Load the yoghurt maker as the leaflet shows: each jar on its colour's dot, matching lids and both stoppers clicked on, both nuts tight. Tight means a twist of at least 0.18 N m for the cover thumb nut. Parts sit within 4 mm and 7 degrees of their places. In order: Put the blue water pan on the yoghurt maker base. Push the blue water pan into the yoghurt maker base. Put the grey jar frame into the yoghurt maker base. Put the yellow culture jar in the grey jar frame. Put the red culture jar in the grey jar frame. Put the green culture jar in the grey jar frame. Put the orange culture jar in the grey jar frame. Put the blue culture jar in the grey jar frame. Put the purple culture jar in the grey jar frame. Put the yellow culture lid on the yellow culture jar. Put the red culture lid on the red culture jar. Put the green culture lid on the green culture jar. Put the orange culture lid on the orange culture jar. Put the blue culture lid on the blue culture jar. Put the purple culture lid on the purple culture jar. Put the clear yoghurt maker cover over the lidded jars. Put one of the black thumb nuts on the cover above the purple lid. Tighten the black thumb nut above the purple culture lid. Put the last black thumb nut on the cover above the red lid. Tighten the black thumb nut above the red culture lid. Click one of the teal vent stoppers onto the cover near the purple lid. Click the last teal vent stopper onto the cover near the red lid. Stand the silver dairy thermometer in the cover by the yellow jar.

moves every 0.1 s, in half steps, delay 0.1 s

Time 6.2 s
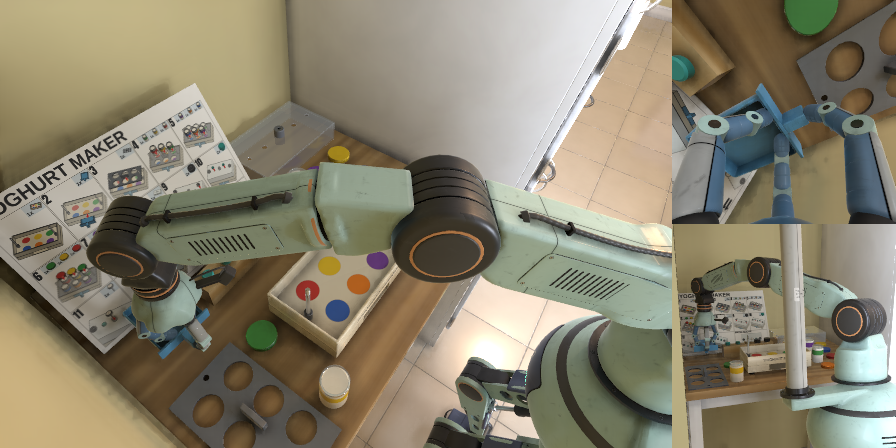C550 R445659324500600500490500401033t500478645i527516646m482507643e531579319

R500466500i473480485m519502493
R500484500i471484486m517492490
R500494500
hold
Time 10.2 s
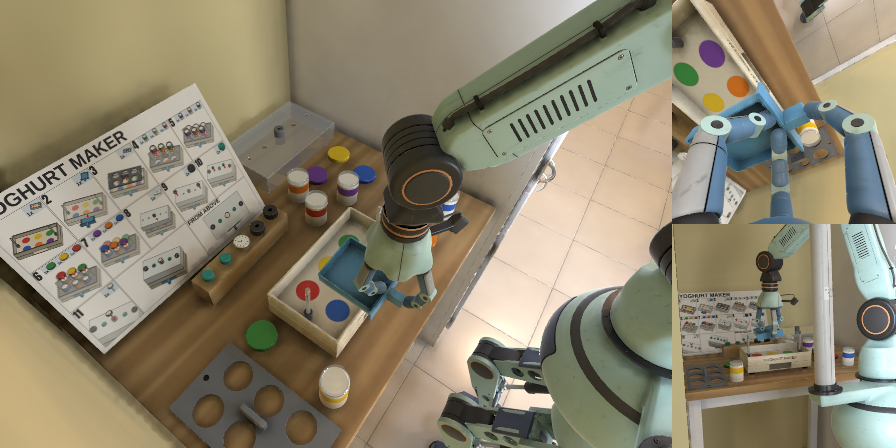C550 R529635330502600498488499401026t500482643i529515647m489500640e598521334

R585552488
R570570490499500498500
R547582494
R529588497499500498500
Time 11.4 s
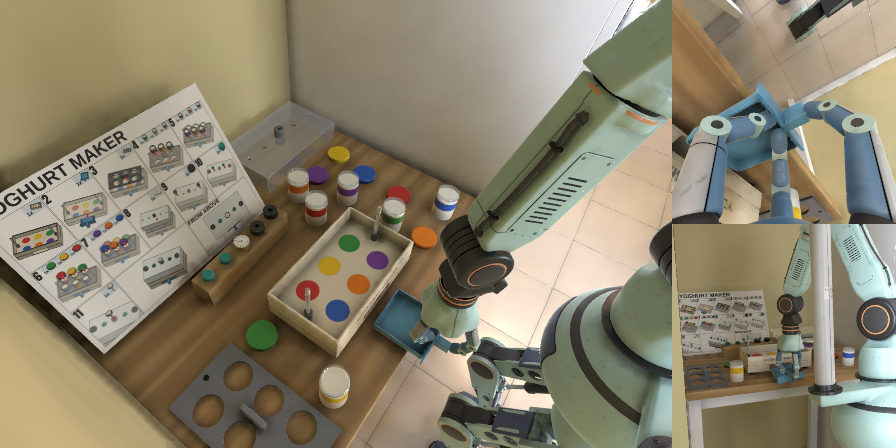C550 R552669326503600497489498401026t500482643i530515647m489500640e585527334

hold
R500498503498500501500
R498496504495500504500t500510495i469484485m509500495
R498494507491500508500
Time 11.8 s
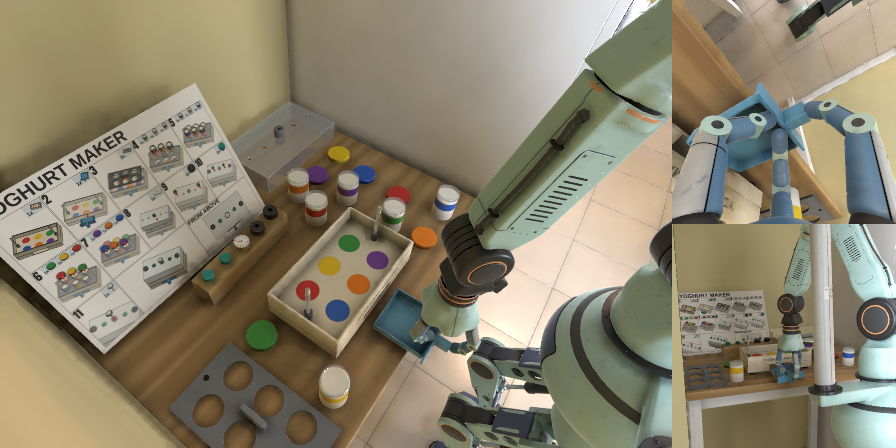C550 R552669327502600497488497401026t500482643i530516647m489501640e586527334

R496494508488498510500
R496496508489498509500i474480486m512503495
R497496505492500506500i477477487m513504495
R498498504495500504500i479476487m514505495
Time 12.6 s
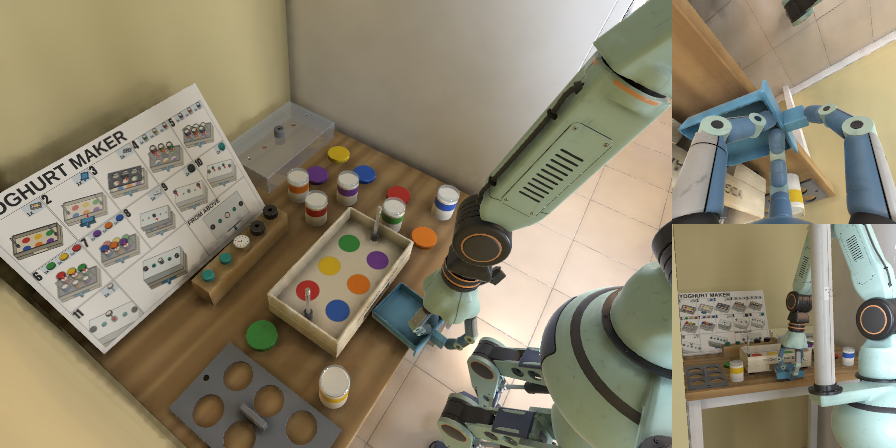C550 R551668328495599488490487401026t500482643i526518647m487498640e588526338

R500500500501496502500
R503500500503492503500
R503500500501484504500
R503500500502480506500
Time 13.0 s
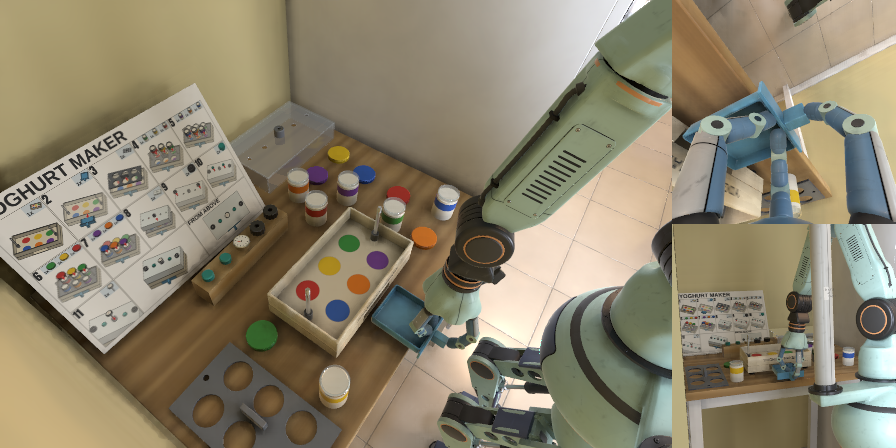C550 R551668328494599488494488401026t500482643i529516647m488499639e589525337

R503502500502482506500
R502500499501488504500
R502500499
Ri474477485m512506495
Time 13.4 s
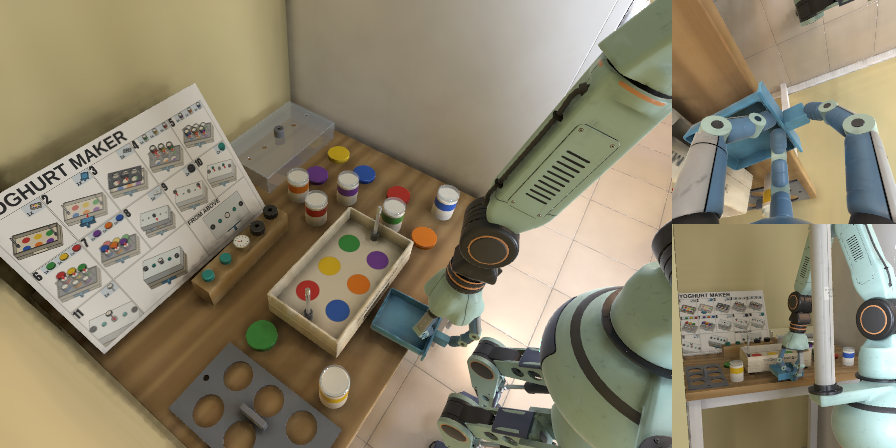C550 R551668328492599488506489401026t500482643i529516647m489499639e589525337

hold
hold
R500500500499506498500
R498500501499512496500i469485485m509501496
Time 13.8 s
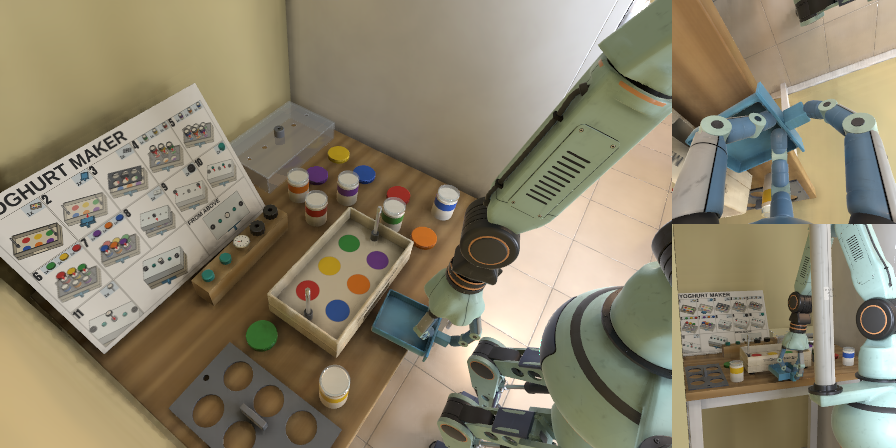C550 R551668328492599488506489401026t500482643i530514647m489500639e589525337

R498500501498514494500
R497500500497514497500
Ri474480486m512503495
R500500500500502500500i477477487
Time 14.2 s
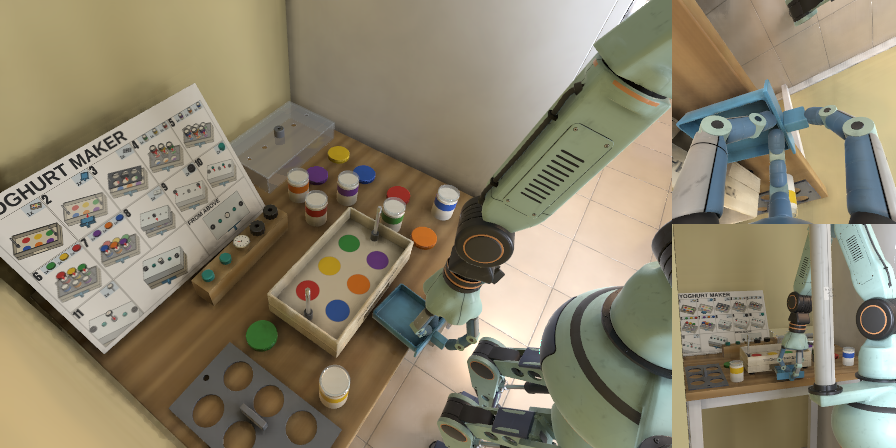C550 R551668328494599488495487401025t500482643i524520646m487497639e589526338

Ri479476487m513505495
hold
hold
R500498500500496500500i478476486m513506495
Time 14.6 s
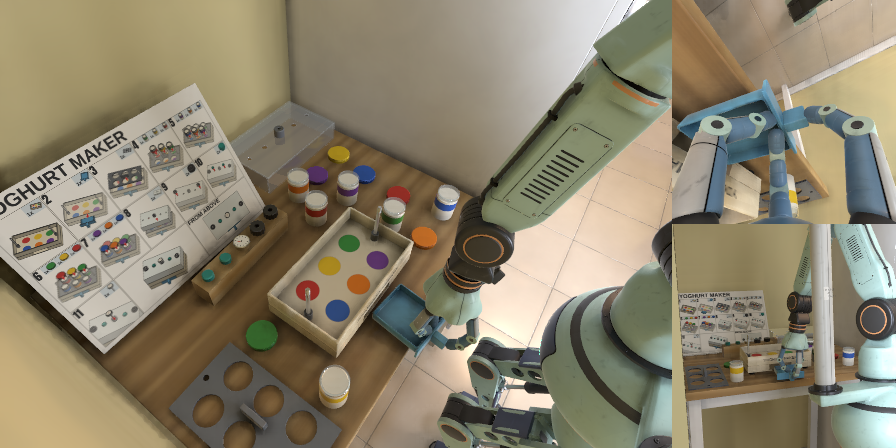C550 R551668328494599488495487401025t500482643i526518646m487498639e588526338

R500498500501492502500
R503500500502486506500
R503500500504480507500
R503500500504482507500i476476486m513506495
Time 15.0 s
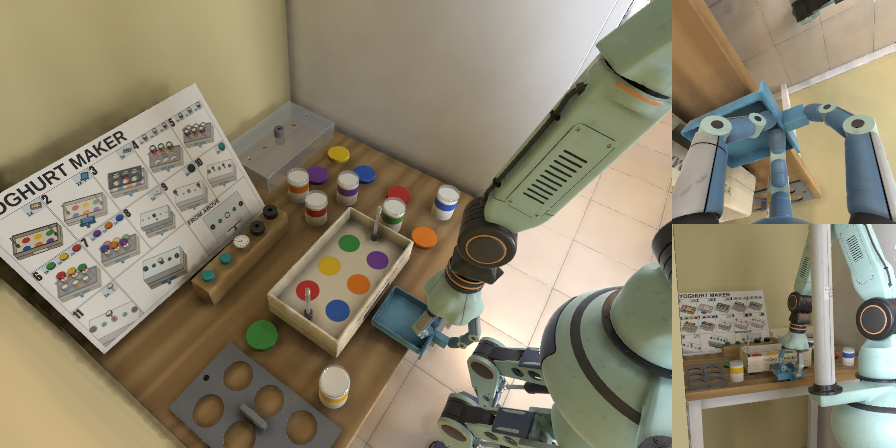C550 R551668328492599488503488401025t500482643i528516646m488498639e589525337

R503500500503488503500
R501500502501494502500
hold
R500500500i468485484m509502496
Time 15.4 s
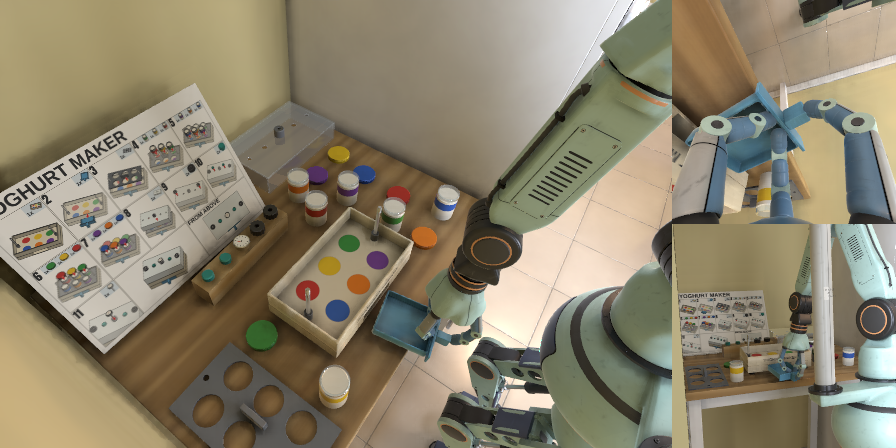C550 R552668328491599489512490401025t500482643i531514647m490499639e589525337

hold
hold
R498500501499506498500i474480485m511503495
R497500500499514496500i477477487m513504495
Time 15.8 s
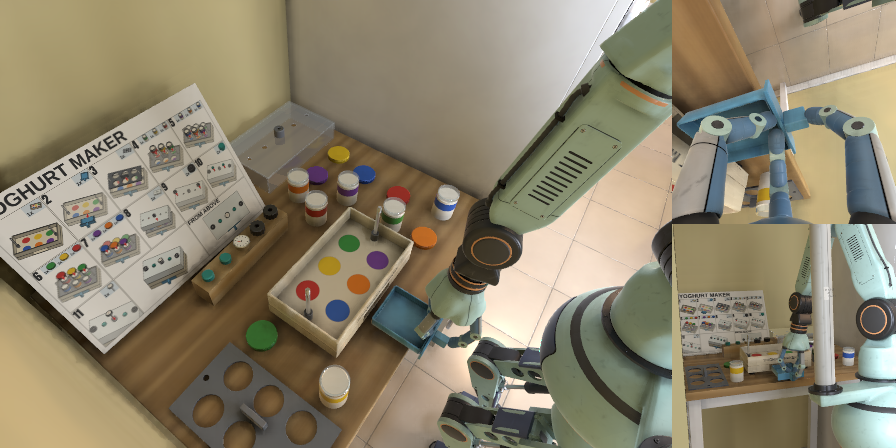C550 R551668328491599489511490401025t500482643i524520646m487497639e589525337

R496500501496522493500i479476487m513505495
R493500501495526491500
R493500501495524491500
R496500501498516494500i478476487m513506495
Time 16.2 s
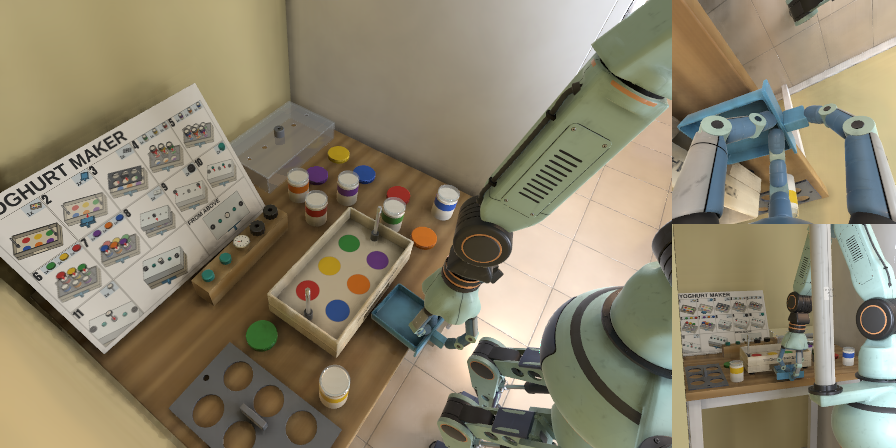C550 R550668329494599487494487401025t500482643i526518646m488497639e588526338

R498500501497508497500
R500500500
Ri475477485
hold
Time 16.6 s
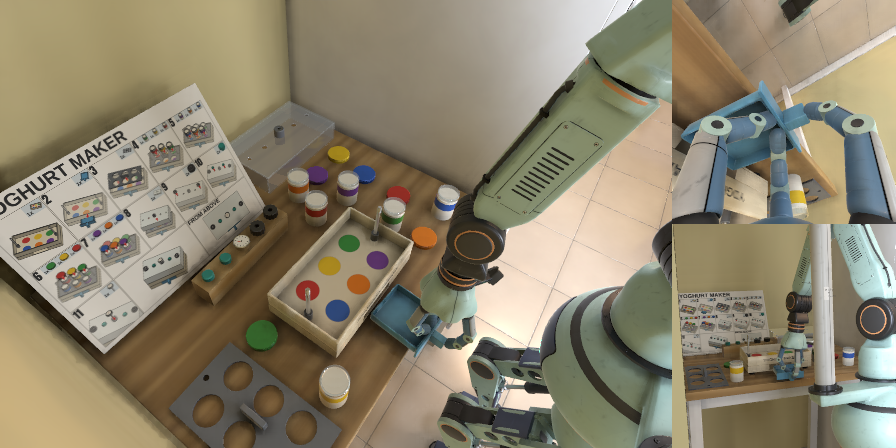C550 R550668329496599486488486402025t500482643i529516647m489498639e587526338

hold
R497500503
R492500506
R491500508
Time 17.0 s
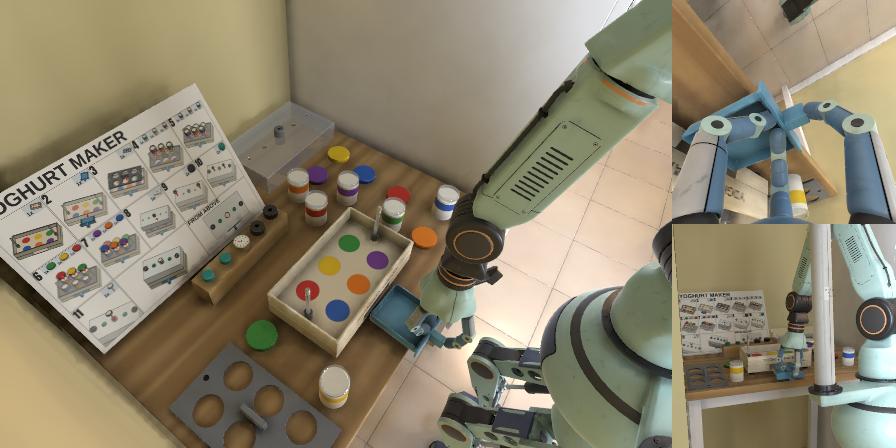C550 R550668329496599486488486402025t500482643i529515647m489499639e587526338

R491500508
R491500508501502502500
R490498506
R490498506i468485484m508502496
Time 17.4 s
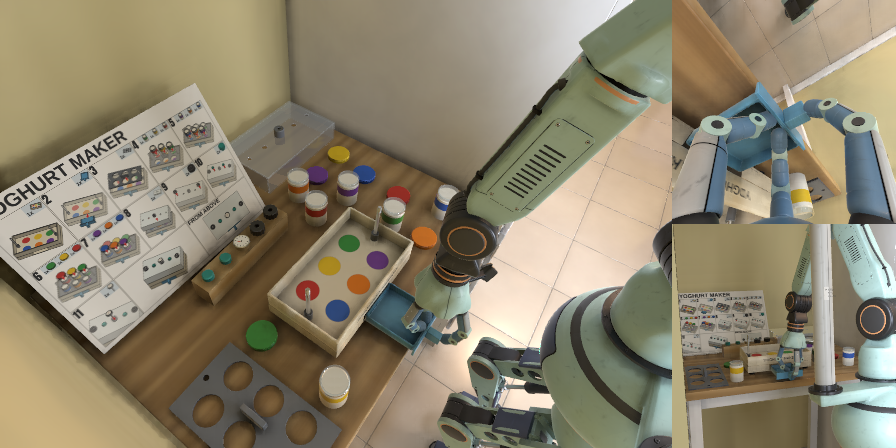C550 R548668330496599486488486402025t500483643i532514647m490500639e586527339

R500500500
hold
R499500498i468484485
R497500500500500500500
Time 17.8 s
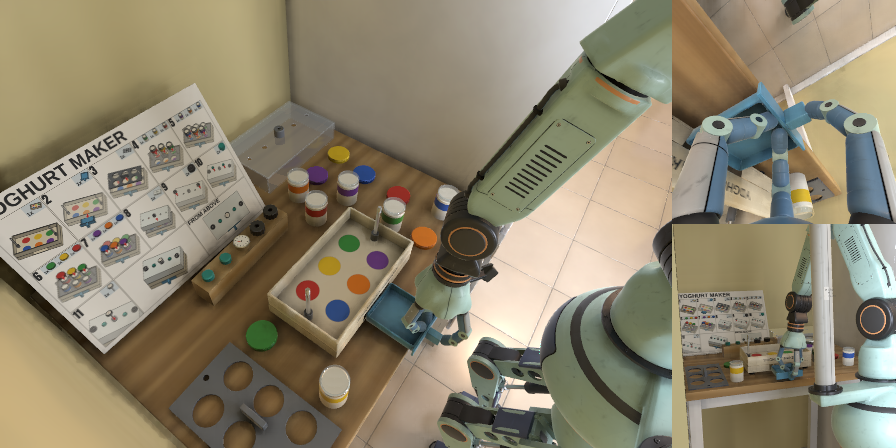C550 R548668330496599486488486402025t500484642i531516647m490500639e586527339

hold
hold
R502498499
R506498495
R509500492
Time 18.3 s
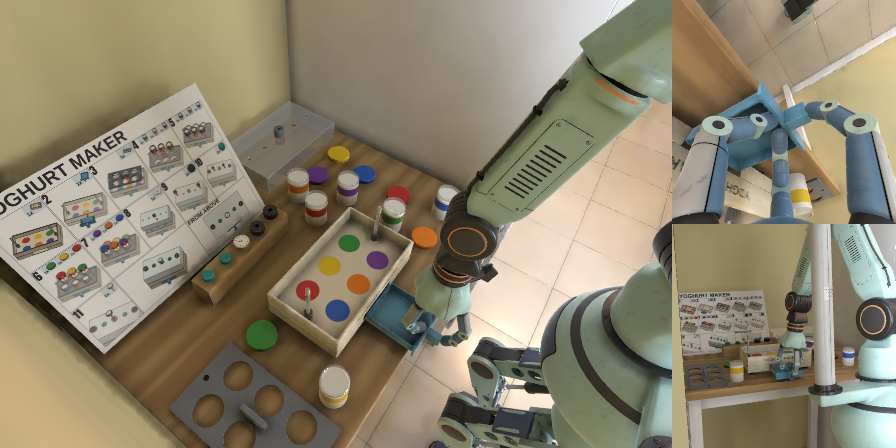C550 R548668330496599486488486402025t500484642i530517647m489500639e587527339

R509500492i471480485m510502496
Ri474479486m511503496
Ri476477486m512504496
hold
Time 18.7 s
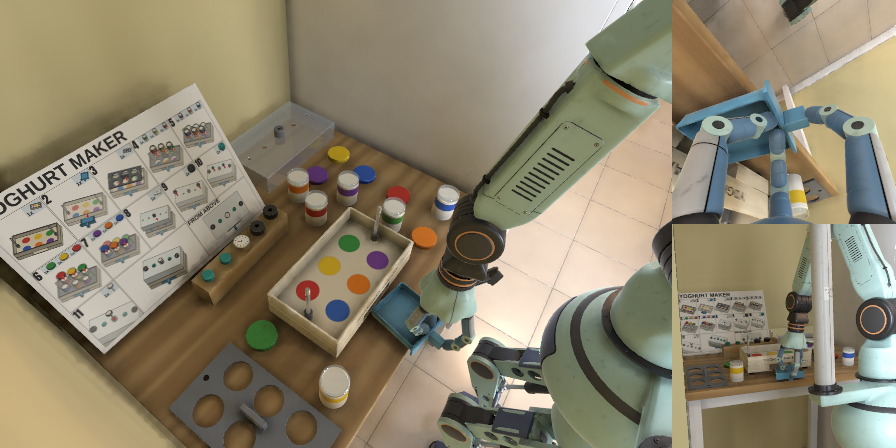C550 R550668329496599486488486402025t500484642i526519647m488498639e587526338

hold
R501500502501494502500i476477486m512505496
R501500502501488504500
R500498503501480507500i476476485m512506495
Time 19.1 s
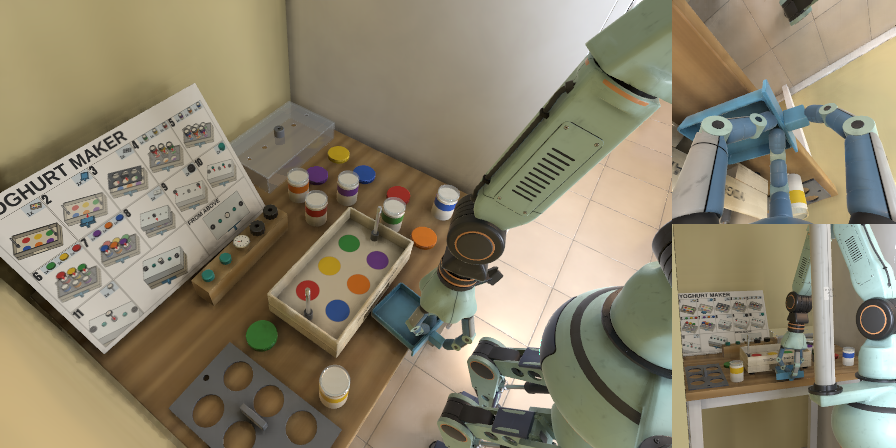C550 R550668329495599486489486402025t500483642i527518647m488498639e587526338

R498498504502474512500
R498498504502478509500
R500500503501486504500
R500500503500494503500
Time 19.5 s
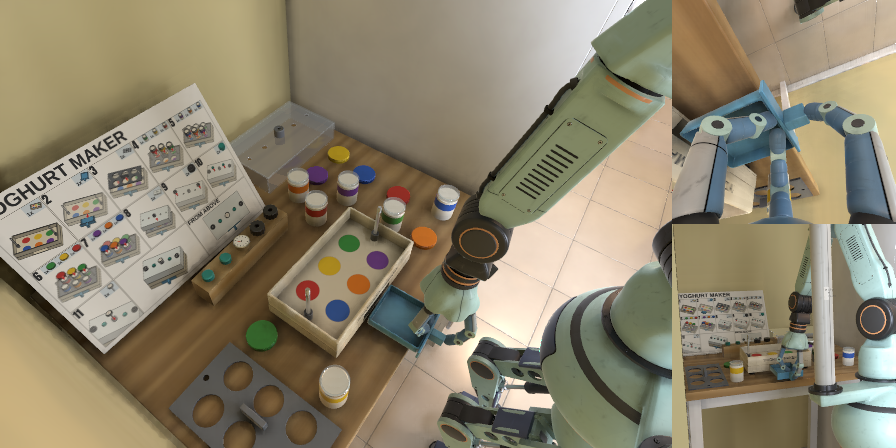C550 R550668329492599486506487401025t500483643i529516647m489498639e588526338

Rm511507496
R500498500501500502500
hold
hold
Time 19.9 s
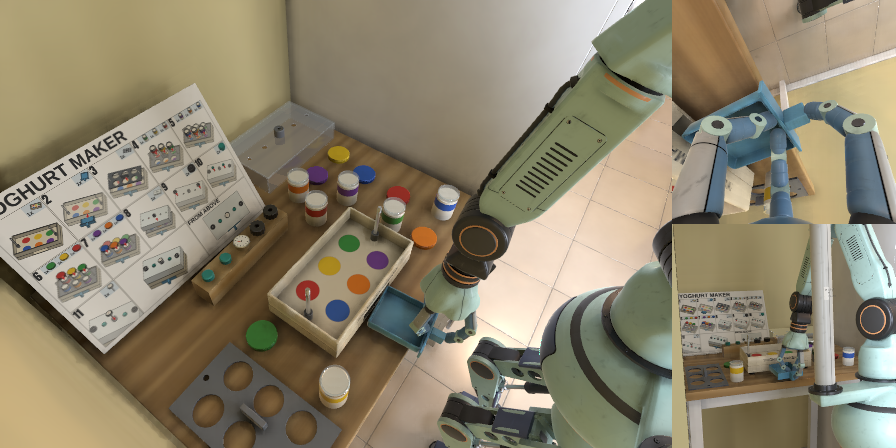C550 R550668330491599486509487401025t500483642i529516647m489499639e589526338

hold
R497500503
R494500505t499510495i474477485
R490500506
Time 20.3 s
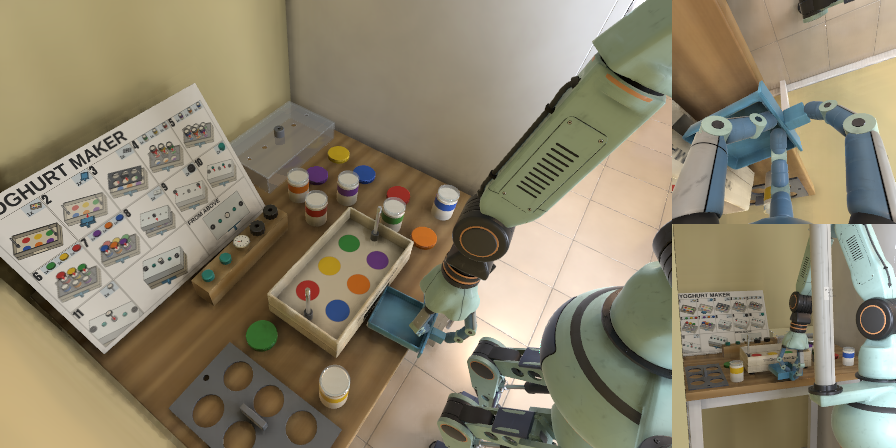C550 R549668330491599487509487401025t500483642i530516647m489499639e589526338

R500500500500500500500
Rt499508496
Rt499508496m511506497
Ri467485485m508501497
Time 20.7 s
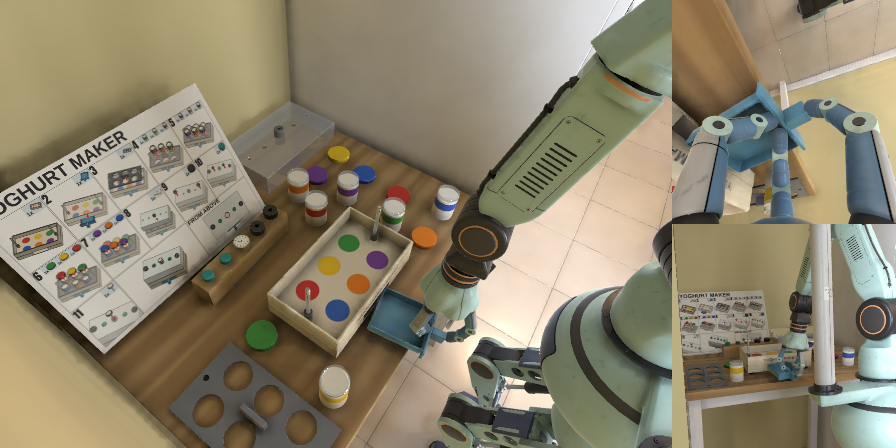C550 R549668330491599486509487401024t500484642i532514647m490500638e588526339

hold
hold
R505498496i473480485m510503496
R508498494i476477486m512505496
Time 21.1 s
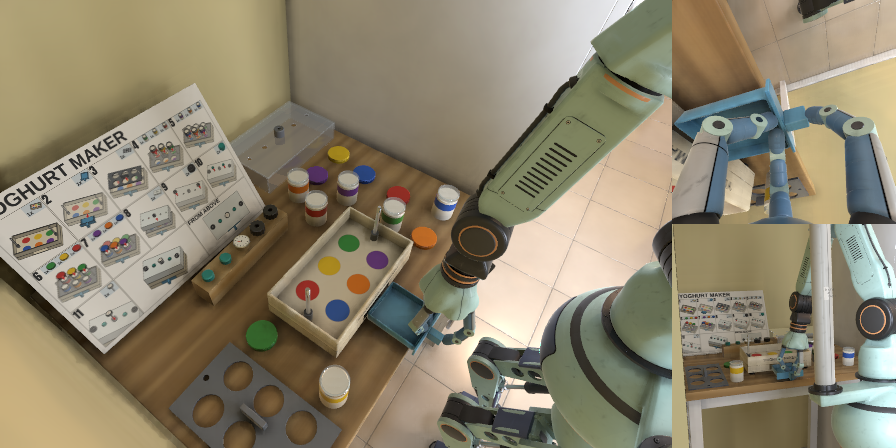C550 R549668330491599486509487401024t500484642i525520647m488497639e588526339

R509500492i478476486m512505495
R510500494
R507500496i478475486m513506495
hold
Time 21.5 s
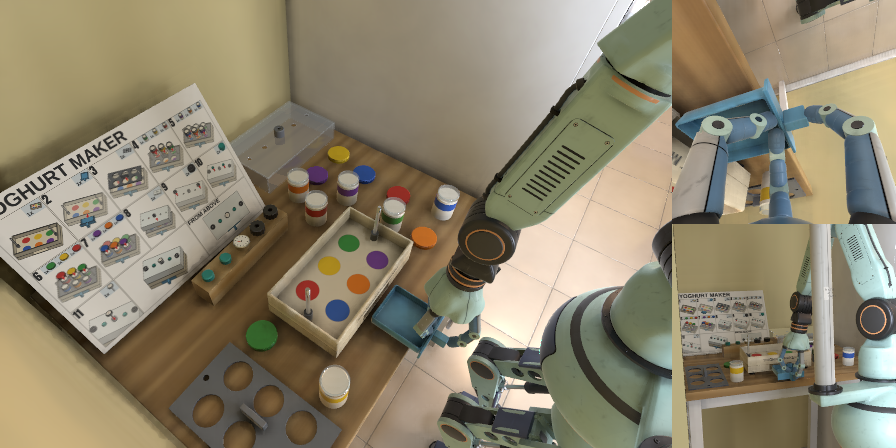C550 R551668328491599487509487401025t500483643i526518647m488497639e589525338

hold
Rm512507496
hold
R497500503
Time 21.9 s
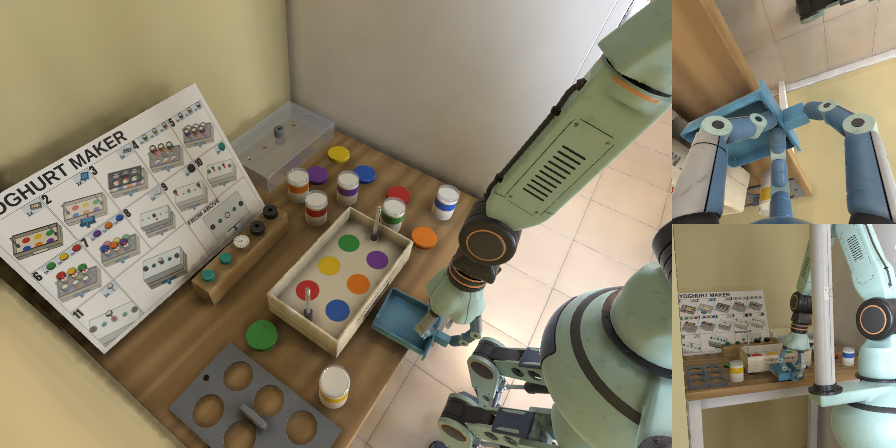C550 R551668328491599486509487401025t500483643i530515647m489498639e589525338

R492500506
R492500509
R494500508
hold
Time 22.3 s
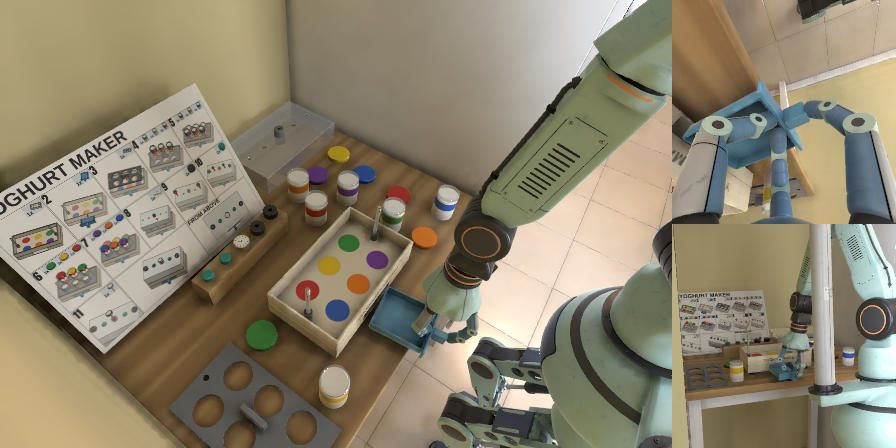C550 R550668330491599486509487401025t500483642i530515647m490499639e589526338

hold
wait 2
Rt499510495i473478485
hold
hold
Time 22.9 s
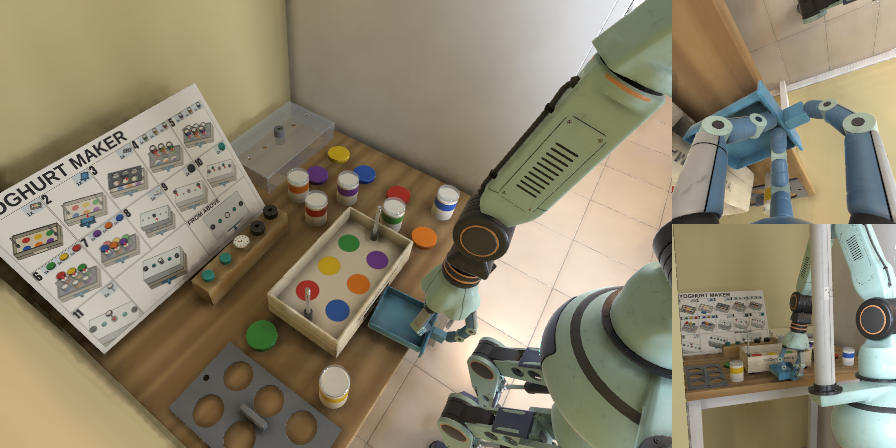C550 R550668330491599486509487401025t500483642i531514647m490499639e589526339

hold
hold
hold
Rt500509496i467486485m508502497
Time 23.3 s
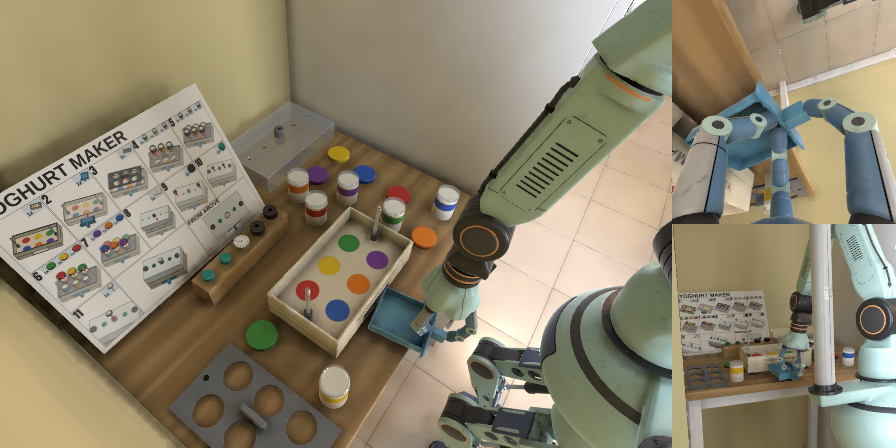C550 R550668330491599486509487401025t500483642i532513647m490499639e589526339

hold
hold
Ri474479485m511504495
Rt500509495i478476486
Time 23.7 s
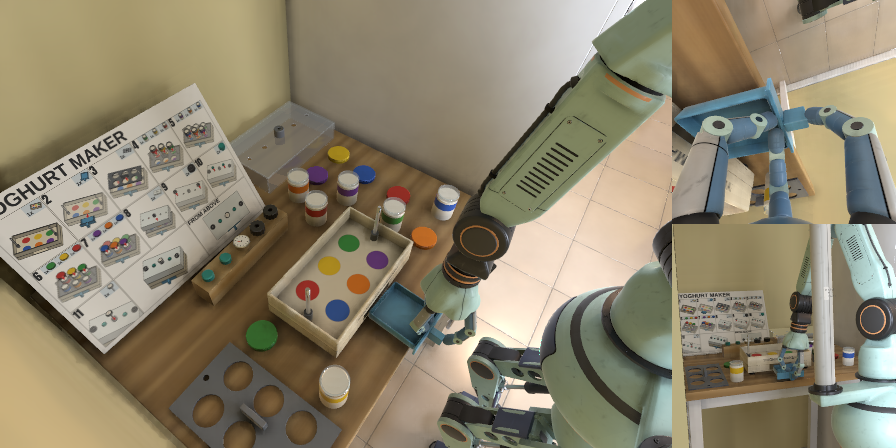C550 R550668330491599486509487401025t500483643i524520647m488497639e589526339

Ri479474486m513506495
Ri479475486
Ri478475486m513507495
hold
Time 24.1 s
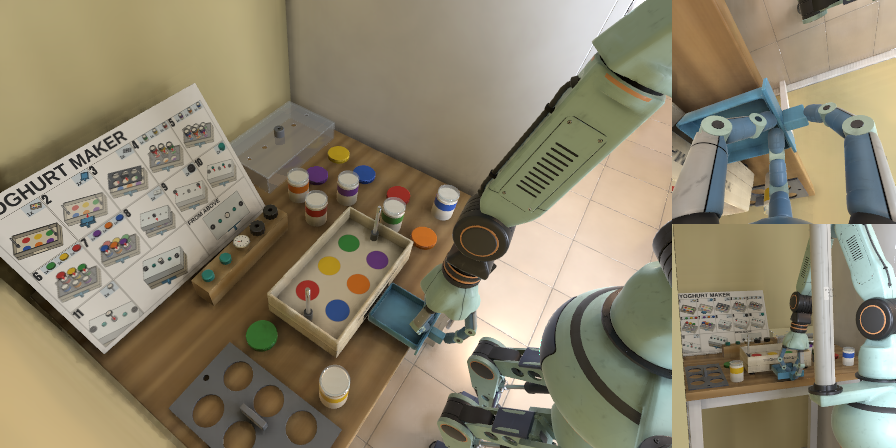C550 R550668330491599486509487401025t500483643i527517647m489497639e589526339

hold
Rt500507497i477479488m509508498
R497500500t499505497i478481488m506508499
Rt499504498i478482489m504509500
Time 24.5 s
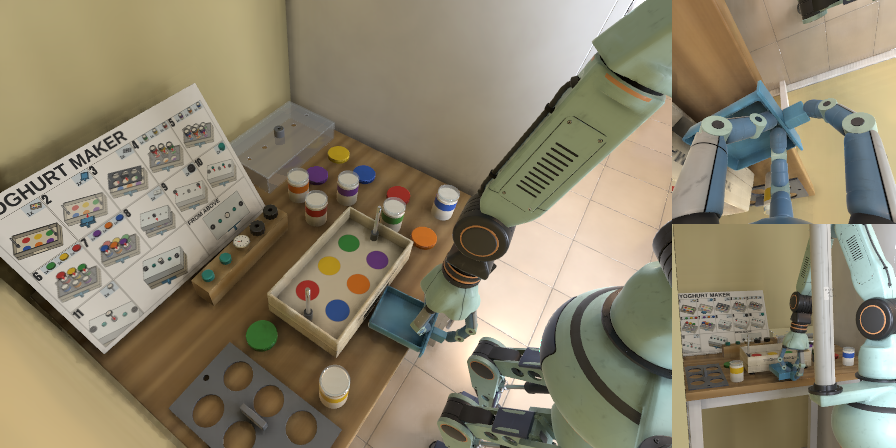C550 R550668330491599486509487401025t500483642i531514647m490499639e589526339

R498500501t499503499i479484490
R497500503m503508501
Rt499503499i480485491
R500500500t499502499i480486491m504505500
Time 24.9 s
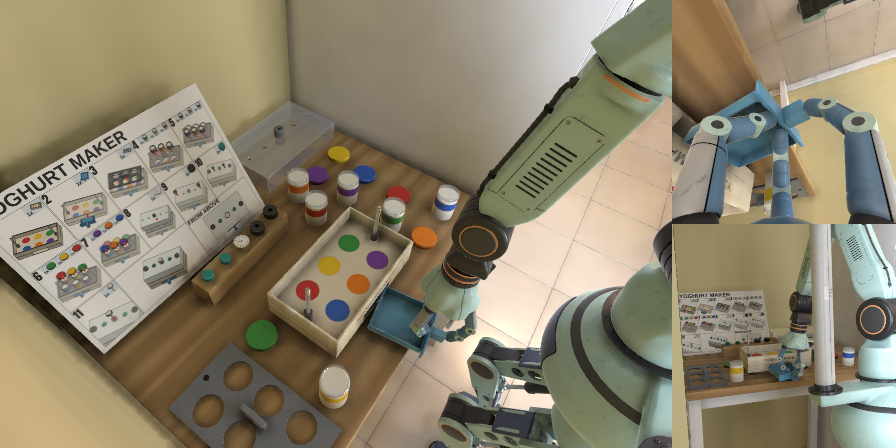C550 R550668330491599486509487401027t500482643i532513647m489502640e588526339

Rm504504499
hold
hold
Ri480488492m504503499
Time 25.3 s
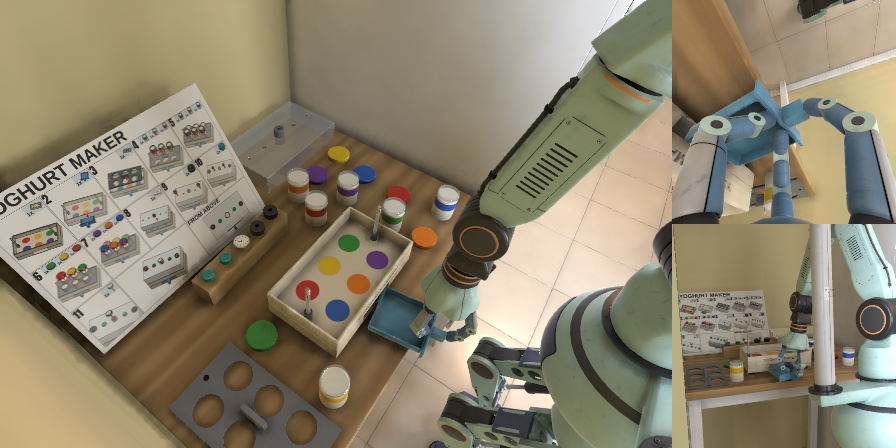C550 R550668330491599487509487401028t500482643i532513647m488502640e588526339

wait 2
R500498500497502500500t499503499i480489493m504502499
R502498499496506501500
R503498497496510501500
R503500497496510501500
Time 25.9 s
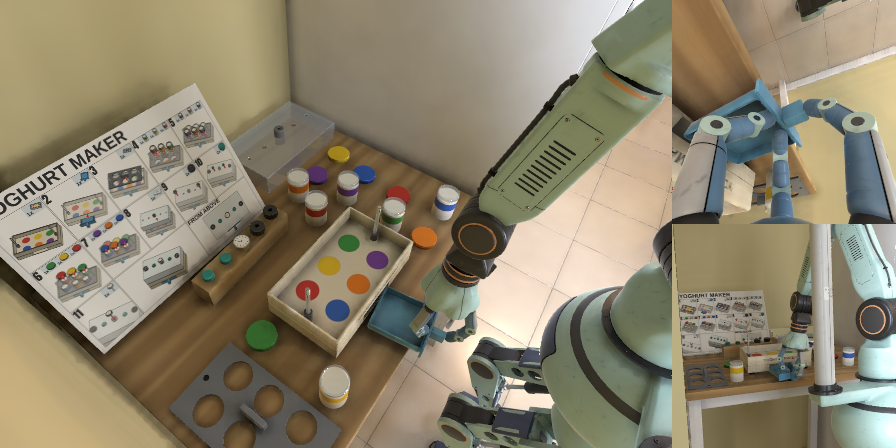C550 R550668330490598485507486401028t500481643i531513647m487502640e589526339

R502500499496508501500
R501498502496508501500t499504498i482489493m504502498
R501498502494510500500
R498498501496510498500
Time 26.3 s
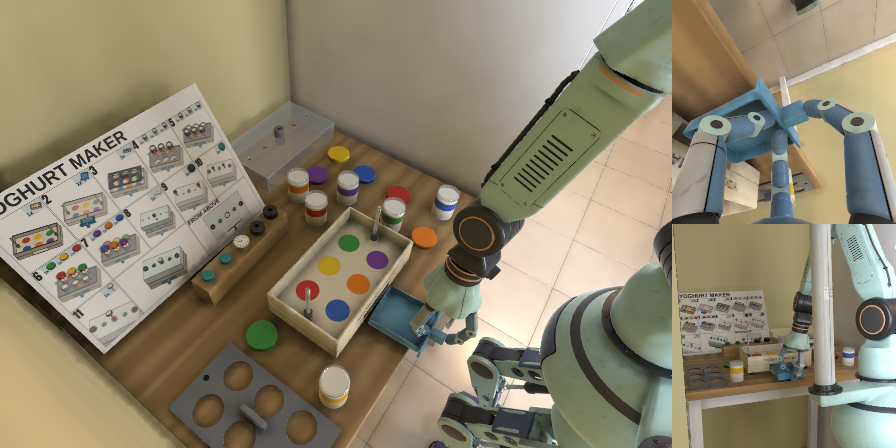C550 R550668330488598483500483402028t500481644i531514647m487501640e589525339

hold
hold
R500500500
Rt499504498i484490494
hold
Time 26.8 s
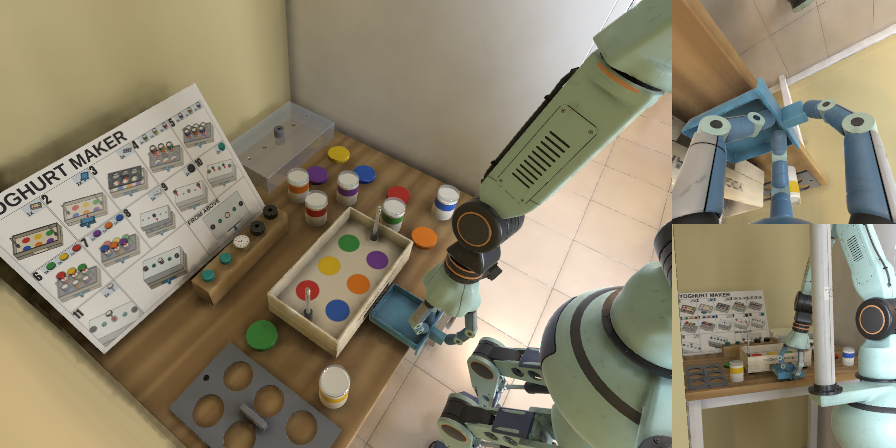C550 R550668330488598481496481402028t500481643i530514647m486501640e589526340

R500500497501498502500t499504498
R500500494504496502500t499504498m505502498
R499498496507496502500t499504498
R496498498507496502500t499504498i485490494
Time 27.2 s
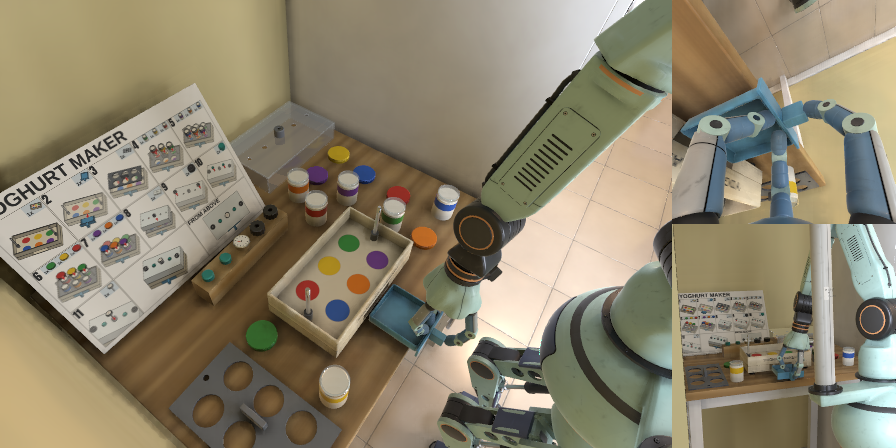C550 R550668329488598483498483402028t500481643i530514647m486501640e589525339

hold
hold
hold
R498500501
R496500501
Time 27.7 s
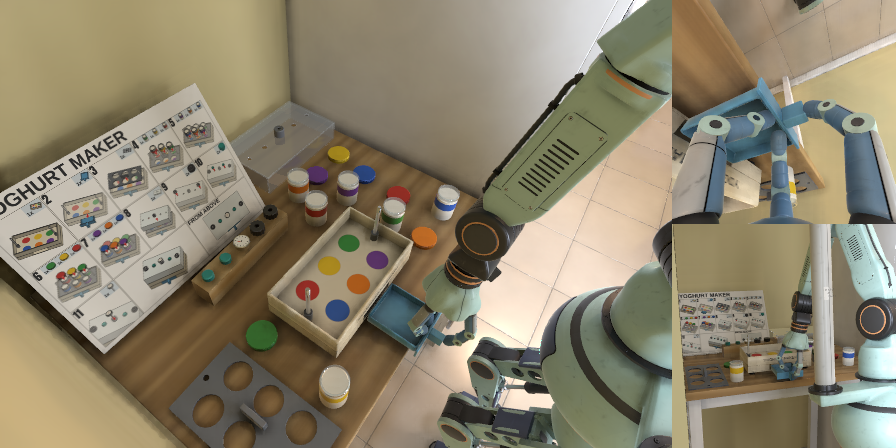C550 R549668329487598485499485401028t500481643i530514647m486501640e589525339

R494500502
R493500504
R491498505
R492498506t499505498i486490495m505501498
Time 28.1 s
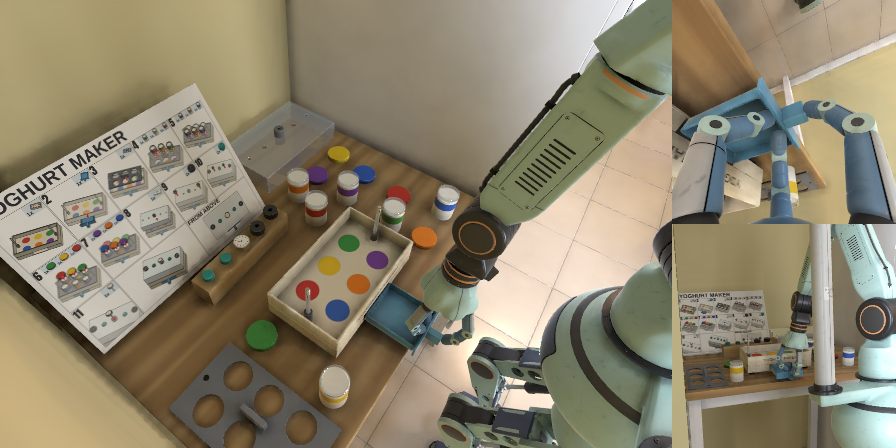C550 R548668330488598485499485401028t500481643i530514647m486501640e589526339

R492500506
R490500506
R491500505
R495500504
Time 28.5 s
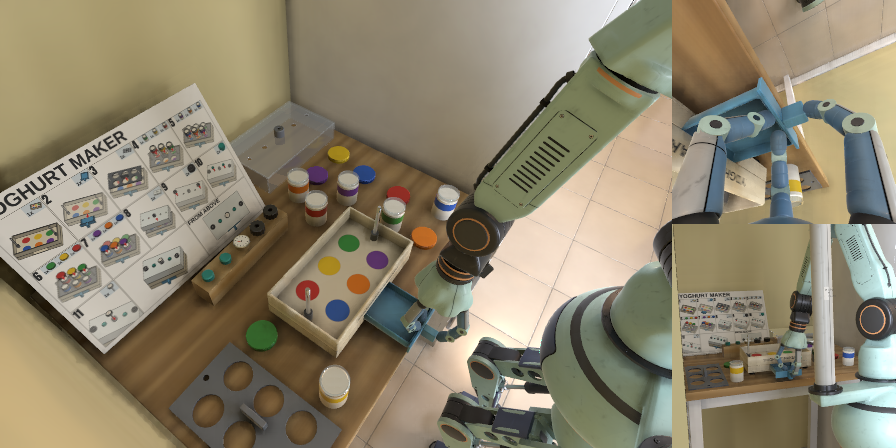C550 R546668331487598485499485401028t500481643i530514647m486501640e588526339

hold
hold
R488498510
R476498518
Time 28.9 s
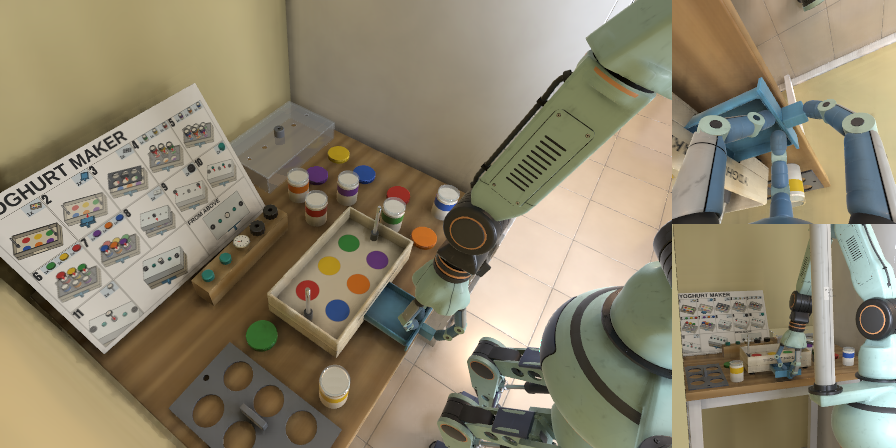C550 R545668331488598485499485401028t500481643i530514647m486501640e588526339

R467500523
R464500525t499509497i483487494m503504501
R467500526t499508497m503504501
R473500520
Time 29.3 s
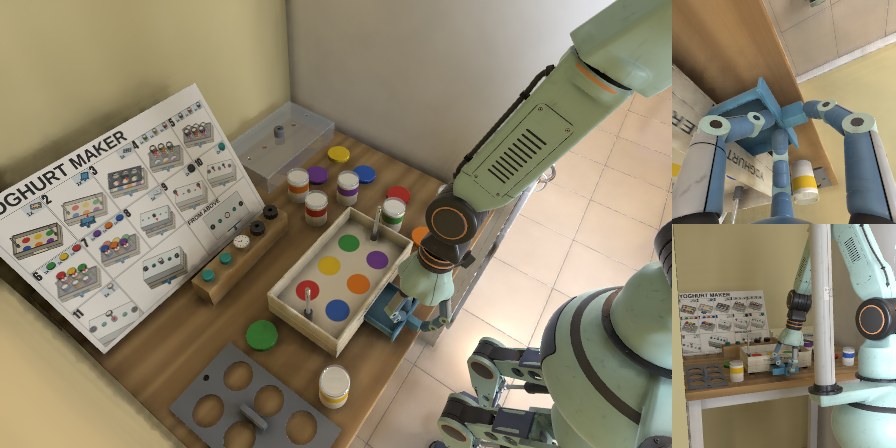C550 R540668335488598485499485401027t500480643i530514647m489501639e585528341

R483500511
R494500505t499507497m503502500
hold
Rt499508497
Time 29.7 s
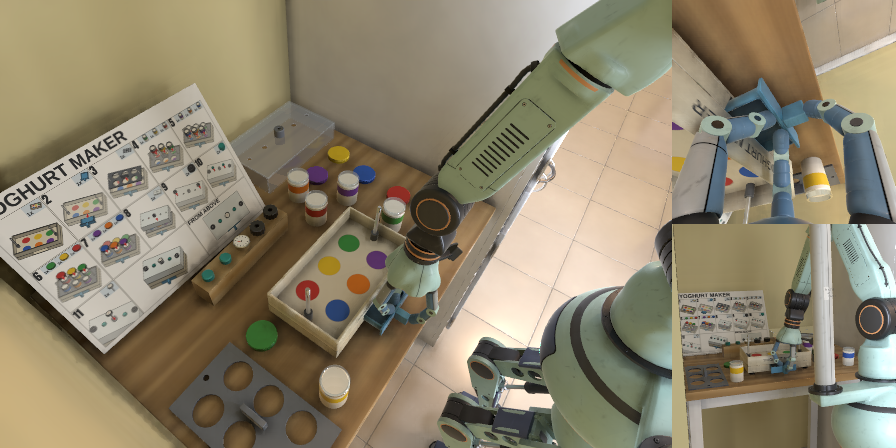C550 R535668339487598485499485401026t500482644i530514648m489502640e584529343

Rt499506498i487490496m502501500
R500498500t500502499i496496499m501500500
Rt500499500i501500500m499501500
R500496500t500497500i503501500m497502500
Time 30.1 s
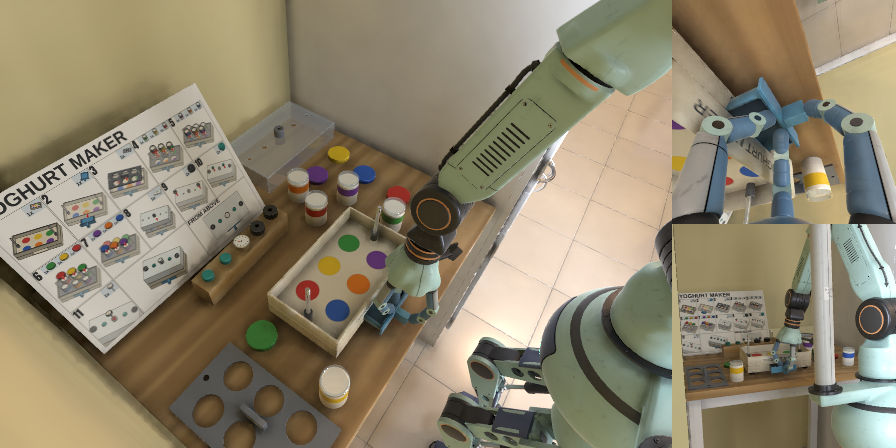C550 R535667339487598485499485401027t500481644i531515648m489502640e584529342

Rt500495500i504502500m495503501
R500494500t500486501i506506498m485510504
R500492500t500487502i502504499m484512505
R500492497503502497500t500490502i497501499m487511504
